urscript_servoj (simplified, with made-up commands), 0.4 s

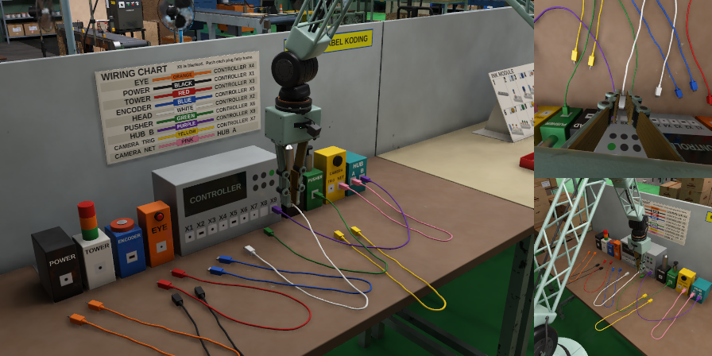R joints 75 44 106 -1 28 19, 221 -750 977, 0 -5 -100, 100 -6 1, 15. Torso joints 230. Base. Camera 1041 233 1540, -56 -74 -37, -79 61 -2
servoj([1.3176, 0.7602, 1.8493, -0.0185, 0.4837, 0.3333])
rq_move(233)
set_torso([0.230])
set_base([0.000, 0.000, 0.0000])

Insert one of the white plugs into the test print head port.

servoj([1.4311, 0.7914, 1.8080, -0.0203, 0.4893, 0.1782])
rq_move(255)
set_base([0.000, 0.000, 0.0001])
